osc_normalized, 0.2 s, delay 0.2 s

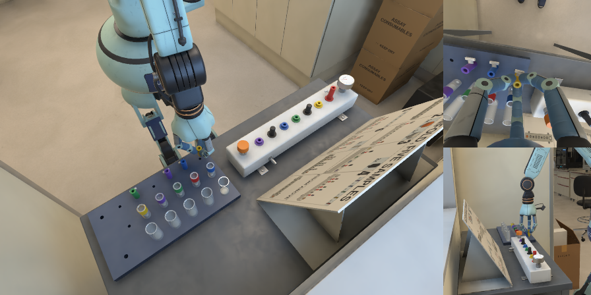R 399 -75 47, 0 0 -100, 34 94 0, 7, tips 0 -11 146, 11 6 146, -11 6 146. Base. Camera 746 -203 592, -48 27 -83, 56 83 -5

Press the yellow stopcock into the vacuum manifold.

[0.051, 0.247, 0.099, 0.000, 0.000, 0.000, 1.00, 0.000, 0.000, 0.000, 0.000, 0.000, 0.000, 0.000, 0.000, 0.000, 0.000, 0.000, 0.000]
